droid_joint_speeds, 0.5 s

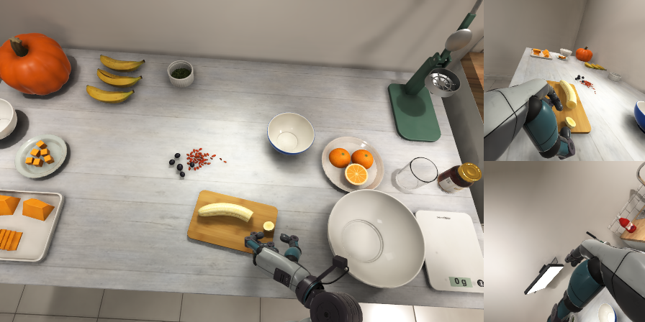R joints 103 40 -39 138 -146 84 -37, 627 -25 631, 53 85 -6, 85 -53 -3, 119, tips 21 -14 152, 30 130 154, 6 130 155. L joints 31 20 -25 130 -35 -102 118, 626 243 41, 71 -1 -70, -3 -100 -1, 25, tips 24 -27 133, 25 -90 135, 8 -54 93. Torso joints 428. Camera 482 352 818, 42 -2 -91, 5 -100 4

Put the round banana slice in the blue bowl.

[0.00, 0.00, 0.00, 0.00, 0.00, 0.00, 0.00, 0.00, 0.000, 0.000, 0.000, 0.000, 0.000, 0.000, 0.000, 0.000, 0.000, 0.01, 0.00, 0.00, -0.19, 0.02, 0.15, 0.10, 0.79, 0.000, 0.000, 0.000, 0.000, 0.000, 0.000, 0.000, 0.000, 0.000, 0.001]
